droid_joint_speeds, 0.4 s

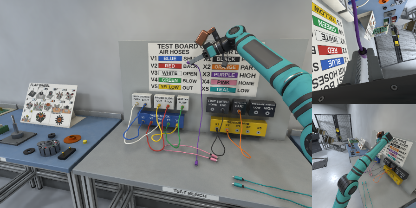R joints -18 23 44 51 77 -55, 836 425 458, 19 85 -48, -98 22 0, 13. Base. Camera -131 469 563, 94 14 -33, 14 -99 -1

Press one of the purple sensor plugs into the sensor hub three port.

[-0.03, 0.04, -0.29, -0.21, -0.17, 0.43, 1.00, 0.000, 0.000, 0.000]
